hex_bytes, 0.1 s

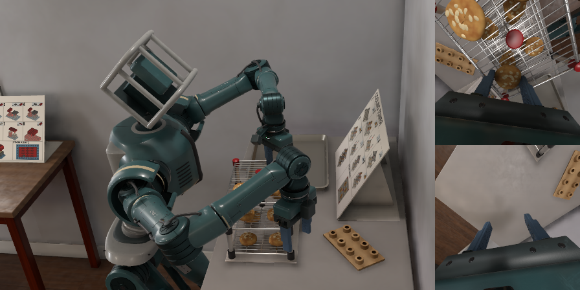R 93 865 1066, 0 100 0, 65 0 76, 70. L 78 905 1457, 0 100 0, -58 0 81, 53. Base. Camera 1127, -5 49 87, 99 11 0

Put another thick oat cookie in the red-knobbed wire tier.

8008008008008008005CC80080080080080080062E800800800
